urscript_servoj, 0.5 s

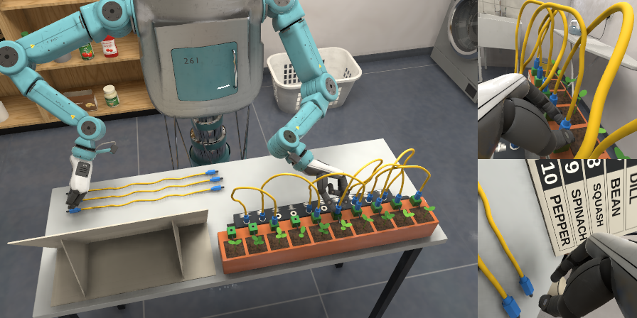R joints 51 78 -88 123 2 -72 65, 391 -450 54, 3 -57 -82, 100 1 3, 12, tips 15 27 124, 16 66 125, 6 43 74. L joints 41 23 -49 89 -21 -93 147, 611 271 112, 79 3 -62, 2 -100 -2, 3, tips 16 -35 124, 16 -61 125, 7 -44 63. Torso joints 331. Base. Camera 1202 -108 987, -68 13 -72, 20 98 -1
servoj([0.8958, 1.3642, -1.5442, 2.1528, 0.0351, -1.2540, 1.1271]) # right
rq_move(223) # right
set_thumb([0.015, 0.027, 0.124]) # right
set_index([0.016, 0.066, 0.125]) # right
set_middle([0.006, 0.043, 0.074]) # right
servoj([0.7147, 0.4063, -0.8554, 1.5577, -0.3697, -1.6212, 2.5729]) # left
rq_move(248) # left
set_thumb([0.016, -0.035, 0.124]) # left
set_index([0.016, -0.061, 0.125]) # left
set_middle([0.007, -0.044, 0.063]) # left
set_torso([0.331])
set_base([0.000, 0.000, 0.0000])

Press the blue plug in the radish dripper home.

servoj([0.8964, 1.3654, -1.5438, 2.1543, 0.0349, -1.2549, 1.1271]) # right
set_index([0.015, 0.066, 0.125]) # right
servoj([0.6820, 0.4447, -0.8689, 1.6627, -0.3679, -1.6833, 2.5779]) # left
rq_move(233) # left
set_thumb([0.016, -0.031, 0.124]) # left
set_index([0.016, -0.065, 0.125]) # left
set_middle([0.007, -0.044, 0.065]) # left
set_base([0.000, 0.000, -0.0001])
